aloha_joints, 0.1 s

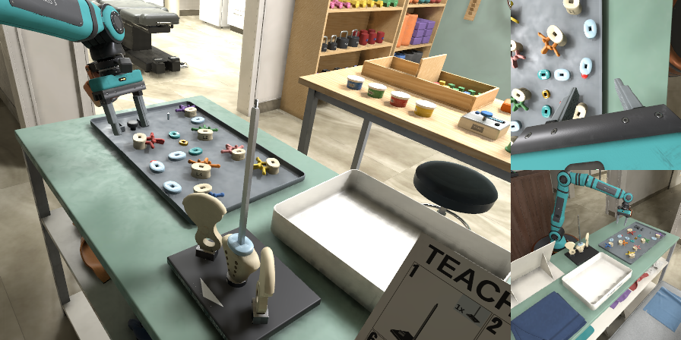R joints -39 12 97 -21 81 -61, 630 356 867, 10 -37 -92, -97 -26 0, 66. Camera 337 -446 1268, 56 65 -52, 79 -60 10
[-0.676, 0.202, 1.700, -0.362, 1.407, -1.064, 0.60]

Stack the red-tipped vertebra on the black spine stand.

[-0.711, 0.225, 1.708, -0.417, 1.225, -1.438, 0.60]
